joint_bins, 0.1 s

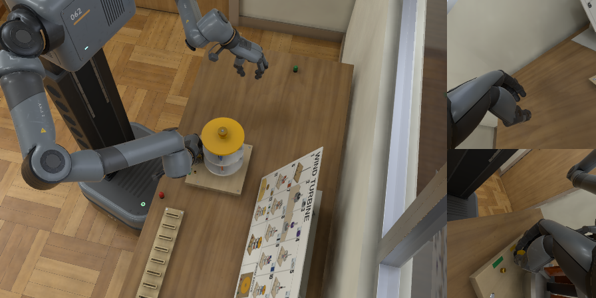R joints 54 50 -88 103 110 -34 -103, 421 -30 37, 26 29 -92, -67 74 4, 7, tips 16 33 123, 24 56 124, 6 57 125, -14 43 56. L joints -12 42 -29 132 -7 -83 70, 434 262 157, 3 2 -100, -89 -46 -3, 30, tips 17 -23 124, 26 -70 125, 6 -70 124, -13 -40 67. Torso joints 757. Base. Camera 904 -566 1337, -29 40 -87, 84 55 -2

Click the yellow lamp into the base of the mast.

129 129 128 130 128 128 129 0 128 127 129 129 130 129 128 128 128 128 128 128 128 128 128 128 128 128 128 80 128 128 128 128 128 128 128 128 128 128 128 128 128 128 128 128
